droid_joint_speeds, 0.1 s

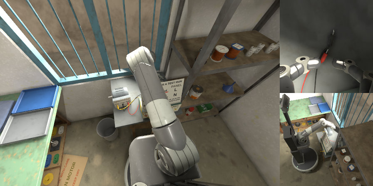R joints -18 62 -33 78 15 59 64, 706 -46 52, -3 -9 -100, -17 -98 9, 23, tips 0 -24 158, 30 125 157, 0 22 160, -30 125 157. Torso joints 756. Base. Camera 12 147 870, 58 -8 -81, -13 -99 0

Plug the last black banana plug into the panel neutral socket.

[0.33, 0.27, 0.11, -0.44, 0.07, 0.17, -0.08, 0.85, 0.000, 0.000, 0.000, 0.000, 0.000, 0.000, 0.000, 0.000, 0.000, 0.000, 0.000, 0.000, 0.000, 0.000, 0.000, 0.00]
